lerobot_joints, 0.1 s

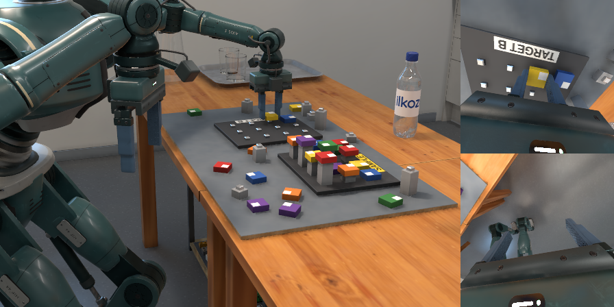R joints 82 71 -55 119 -78 115 -130, 355 -324 974, 0 0 -100, 0 -100 0, 110. L joints 89 78 -100 85 -89 80 129, 430 510 788, 0 0 -100, 85 53 0, 35. Torso joints 281. Base. Camera 678 -1183 1308, -20 92 -35, 98 21 0
{"right_j1.pos": 81.9, "right_j2.pos": 71.3, "right_j3.pos": -54.9, "right_j4.pos": 119.2, "right_j5.pos": -78.2, "right_j6.pos": 115.0, "right_j7.pos": -130.3, "right_grip.pos": 100, "left_j1.pos": 89.3, "left_j2.pos": 77.7, "left_j3.pos": -99.9, "left_j4.pos": 85.3, "left_j5.pos": -89.4, "left_j6.pos": 79.5, "left_j7.pos": 129.2, "left_grip.pos": 32, "t1.pos": 280.8, "forward.pos": 0.0, "left.pos": 0.0, "turn_left.pos": 0.0}

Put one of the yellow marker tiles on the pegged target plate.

{"right_j1.pos": 81.9, "right_j2.pos": 71.3, "right_j3.pos": -54.9, "right_j4.pos": 119.2, "right_j5.pos": -78.2, "right_j6.pos": 115.0, "right_j7.pos": -130.3, "right_grip.pos": 100, "left_j1.pos": 88.0, "left_j2.pos": 77.4, "left_j3.pos": -100.3, "left_j4.pos": 85.0, "left_j5.pos": -89.5, "left_j6.pos": 77.9, "left_j7.pos": 129.3, "left_grip.pos": 25, "t1.pos": 280.8, "forward.pos": 0.1, "left.pos": 0.1, "turn_left.pos": 0.0}
